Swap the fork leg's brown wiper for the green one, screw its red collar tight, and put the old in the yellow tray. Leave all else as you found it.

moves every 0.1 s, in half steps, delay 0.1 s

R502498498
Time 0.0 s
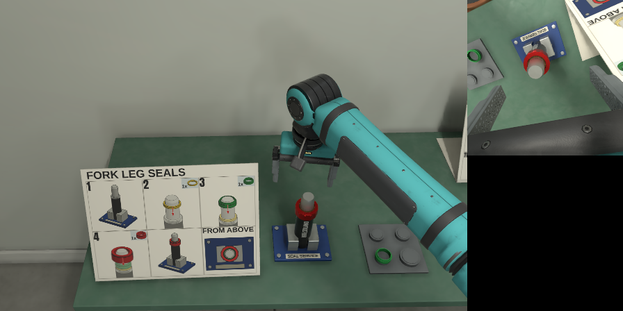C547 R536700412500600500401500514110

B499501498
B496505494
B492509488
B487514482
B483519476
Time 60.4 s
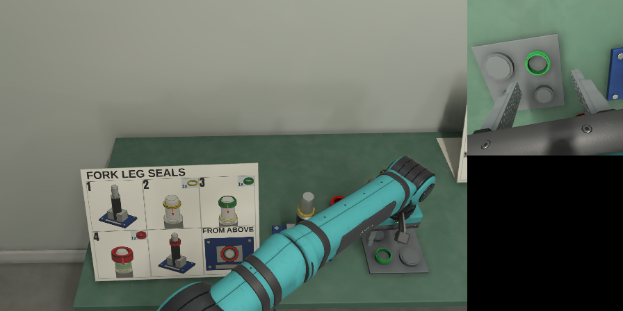C547 R591748401500600500400500490066

hold
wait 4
R498496496
hold
hold
R498514498500500500492
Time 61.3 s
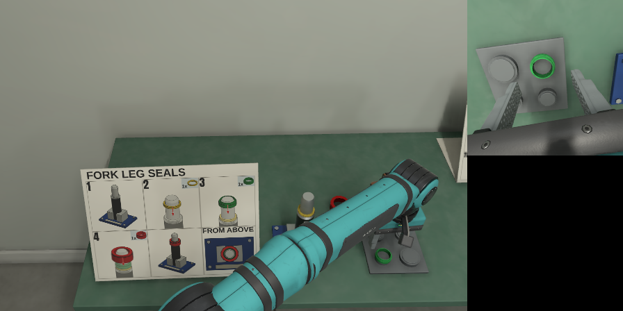C547 R591748400500600500401500490066

R500534498
R502558498
R504568496
R504566496
R502554496
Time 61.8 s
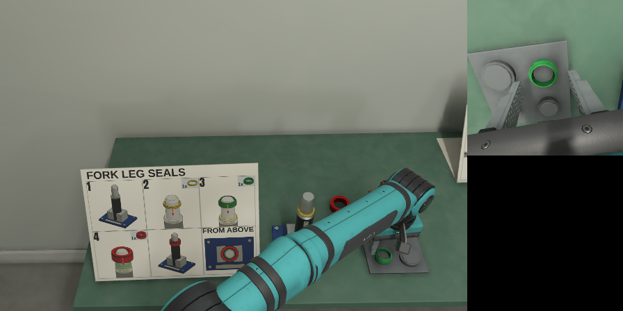C547 R592758400500600500401500490058

R500534496
hold
hold
R498500498
R498498498500500500460
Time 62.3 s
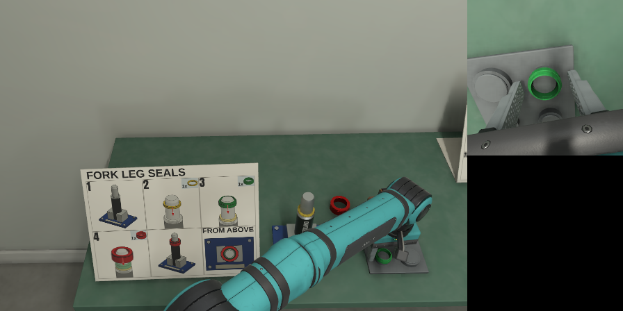C547 R592763400500600500401500490057

R498498498500500500460
R498498498500500500460
R500498498500500500490
R500498498500500500490
R500496498500500500490
R498496498
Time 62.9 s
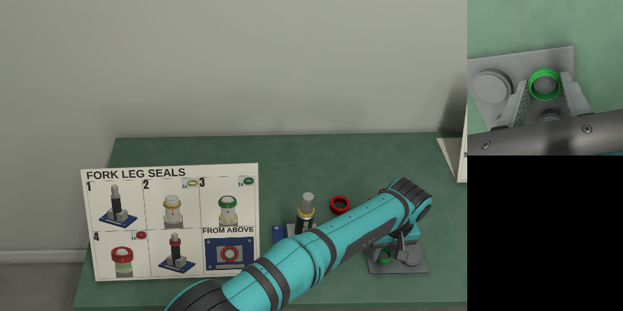C547 R592763400500600500401500490040

hold
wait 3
R496478498
R492456499
R482420502500496500500
R467392505500492500500
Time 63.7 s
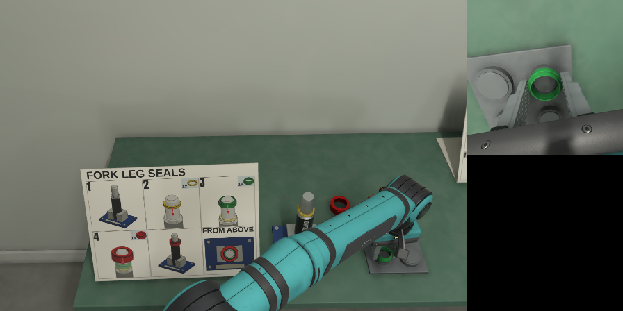C547 R591758400500600500401500489040

R451372509500486500500
R436362512500484500500
R429356516500482500500
R426358520500480500500
R421360520500480502500
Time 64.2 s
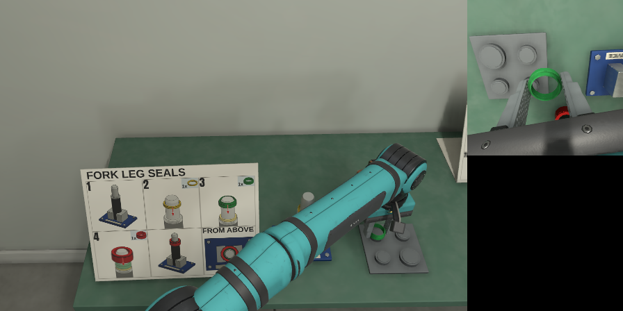C547 R580733403501600500402501479040

R413366522500478502500
R404374522501478502500
R394388523502478501500
R385420525502478501500
R379452526500480500500
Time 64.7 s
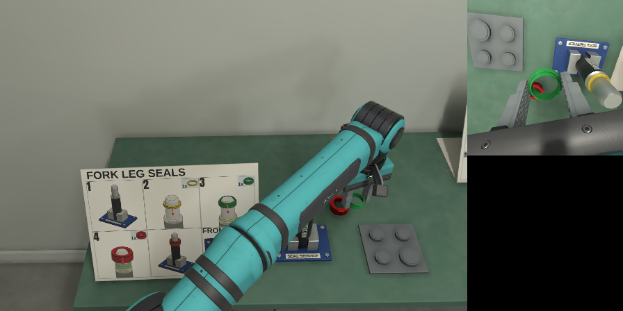C547 R562710407500600500406500465040

R378486529500482500500
R385510529500484500500
R410526522500488500500
R438534515501492503500
R466528506
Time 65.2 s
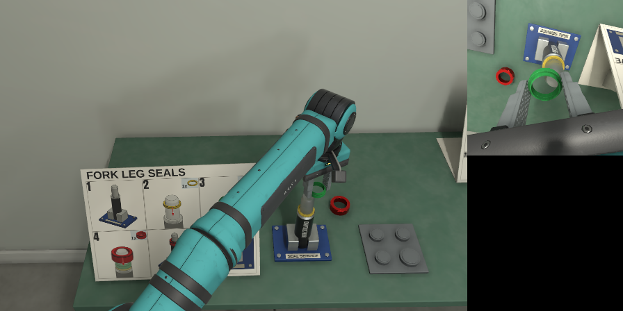C547 R543711413501600500410500456040

hold
R492506498500498500500
hold
hold
hold
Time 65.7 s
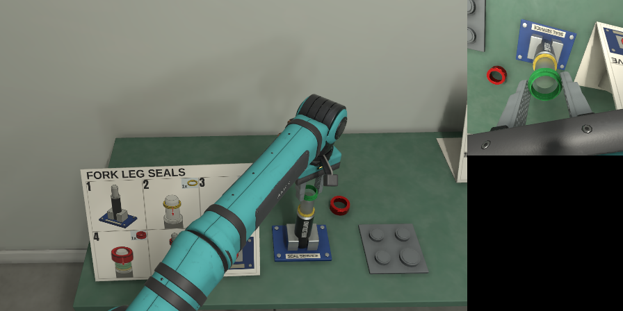C547 R541714413500600500411500455040

R498500499500484500500
R500504500500468500500
R500510500500454500500
R499514497500446500500
R499514497500444500500
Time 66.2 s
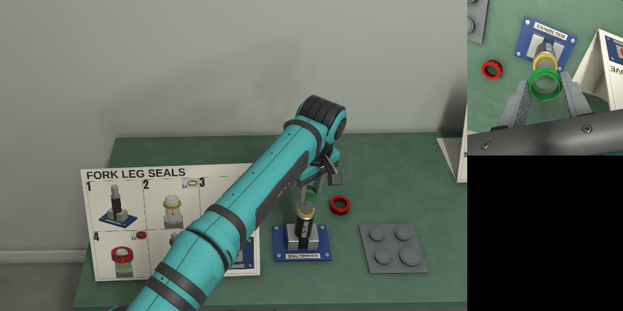C547 R541715413500600500421500438040

R500514497500444500500
R499514499500446500500
R499514499500446500500
R497514497500444500500
R499514498500444500500
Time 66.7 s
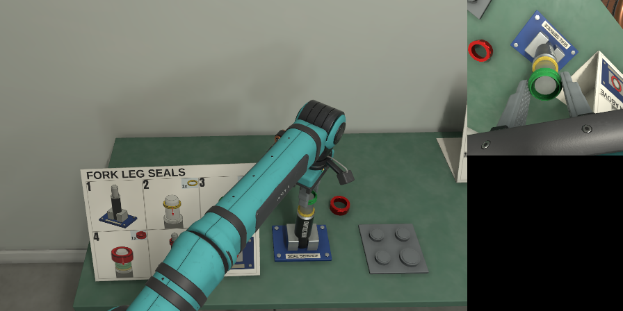C547 R541719413500600499449500414040

R497514499501444502500
R497514499500444500500
R497518499500444500500
R497520499500444500500
R498522499500446500500
